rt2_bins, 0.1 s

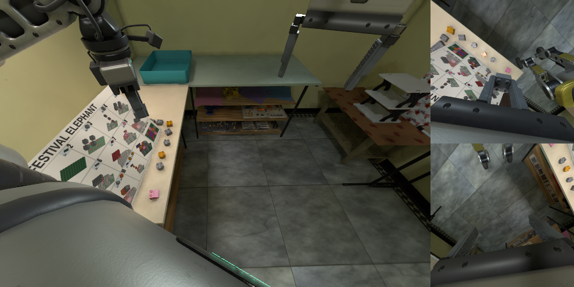R 444 -25 1219, 0 0 -100, 0 100 0, 110. L 301 332 1126, 0 0 -100, -63 -78 0, 30. Base. Head 25 50. Camera 110 32 1347, 58 27 -77, 42 -91 0

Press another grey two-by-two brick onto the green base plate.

0 128 128 128 128 128 128 0 123 138 128 128 128 132 255 128 128 128 128 128
